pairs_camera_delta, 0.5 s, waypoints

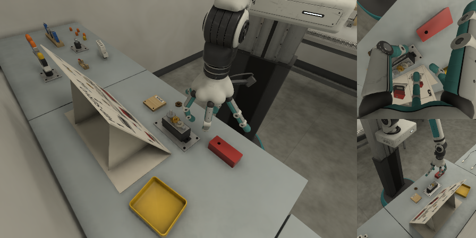R 83 -7 535, -3 68 73, -72 50 -49, 66, tips 0 -41 147, 111 -36 131, 24 33 146, -24 33 147, -109 -35 133. Base. Camera 1334, 3 -69 -73

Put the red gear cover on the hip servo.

position x=+60 y=+46 z=-8 rotation rx=-0.5 ry=+0.6 rz=+0.1 thumb thumb_x=+0 thumb_y=+0 thumb_z=+0 index index_x=+2 index_y=+0 index_z=-2 middle middle_x=+0 middle_y=-1 middle_z=+0 ring ring_x=+0 ring_y=+1 ring_z=+0 little little_x=-3 little_y=-1 little_z=-4
